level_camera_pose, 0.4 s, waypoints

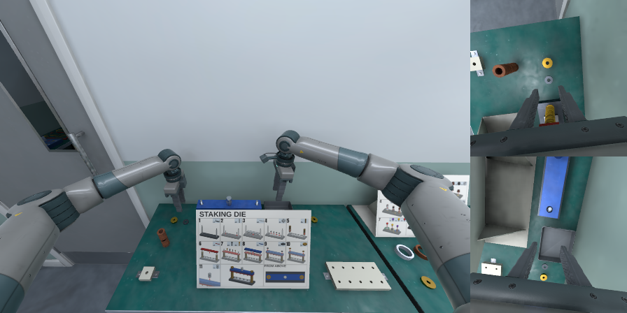R 189 535 518, -1 100 0, 0 0 100, 52. L -258 617 521, -1 100 0, 0 0 100, 45. Base. Camera 1554, 0 55 84, 100 0 0
R547634379499600500500500600052 L436654380499600500500500600045 B500500500

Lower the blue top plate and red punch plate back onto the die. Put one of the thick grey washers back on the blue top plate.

R578636381500600500500500600047 L436663380500600500500500600045
